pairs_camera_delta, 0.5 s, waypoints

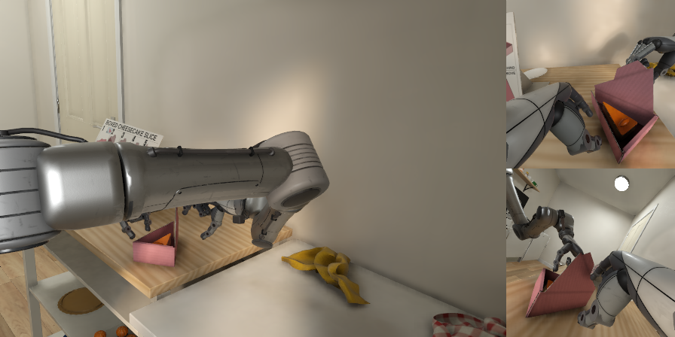R -157 147 1063, -61 68 41, -60 -73 32, 45, tips 12 9 134, 16 93 136, 7 47 80, -11 43 71. L -312 169 1082, 40 92 1, -46 21 -86, 25, tips 14 -21 134, 17 -77 135, 6 -47 79, -11 -43 70. Base. Camera 527, 6 -96 -27

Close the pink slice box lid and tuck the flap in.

R: position x=+0 y=+0 z=+2 grip=-1 thumb thumb_x=+0 thumb_y=+1 thumb_z=+0 index index_x=+0 index_y=+0 index_z=+0 middle middle_x=+0 middle_y=+0 middle_z=-1 ring ring_x=+0 ring_y=+0 ring_z=+0 | L: position x=-1 y=+4 z=+1 rotation rx=+0.0 ry=+0.0 rz=+0.0 grip=+4 thumb thumb_x=-1 thumb_y=+2 thumb_z=+0 index index_x=+0 index_y=-5 index_z=+0 middle middle_x=+0 middle_y=+0 middle_z=+2 ring ring_x=+0 ring_y=+0 ring_z=+2 | base forward=+0 left=+0 turn_left=+0.0
